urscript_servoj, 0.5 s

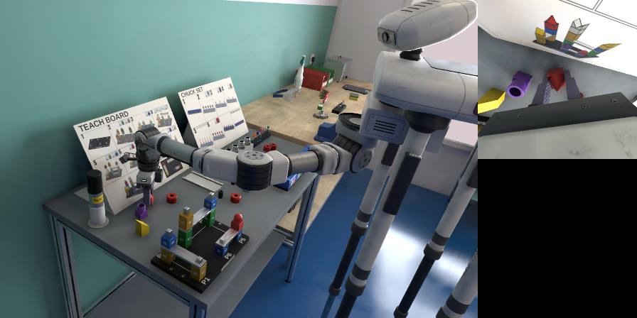R joints -55 90 95 70 89 86 146, 830 219 903, 0 0 -100, 34 -94 0, 27. Torso joints 677. Base. Camera 292 1009 1579, 26 -85 -47, -93 -35 12
servoj([-0.9653, 1.5677, 1.6529, 1.2220, 1.5453, 1.4941, 2.5396])
rq_move(193)
set_torso([0.677])
set_base([0.000, 0.000, 0.0000])

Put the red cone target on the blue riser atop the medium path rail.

servoj([-1.0458, 1.7177, 1.5511, 1.2719, 1.4360, 1.6295, 2.4414])
rq_move(255)
